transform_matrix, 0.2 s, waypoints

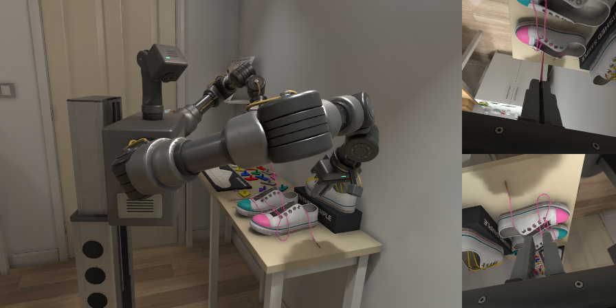R 529 -165 214, -19 55 -81, -95 -31 0, 12. L 429 157 308, 13 -55 -83, 98 22 1, 2. Base. Camera 228 -906 507, 7 97 -25, 100 -6 4
right matrix: 0.251 -0.950 -0.186 0.529 -0.772 -0.313 0.554 -0.165 -0.584 0.005 -0.811 0.214; gripper: 0.012
left matrix: -0.177 0.976 0.130 0.429 0.807 0.220 -0.548 0.157 -0.563 0.008 -0.826 0.308; gripper: 0.002
base: 0.000 0.000 0.000

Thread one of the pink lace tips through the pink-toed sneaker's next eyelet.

right matrix: 0.252 -0.950 -0.182 0.529 -0.771 -0.311 0.556 -0.165 -0.585 0.000 -0.811 0.214
left matrix: -0.153 0.977 0.146 0.412 0.706 0.212 -0.675 0.199 -0.691 0.000 -0.723 0.368; gripper: 0.000
